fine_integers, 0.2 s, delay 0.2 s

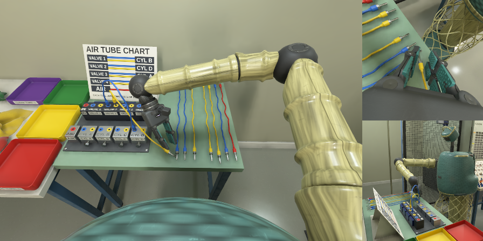R 493 59 902, -47 -39 -79, -64 77 0, 25. Camera 129 1 1452, 65 1 -76, 2 -100 0
49263,5905,90243,8546,-23599,2939,2454

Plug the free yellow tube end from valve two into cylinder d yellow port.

48861,6130,88785,9516,-22975,3362,2454
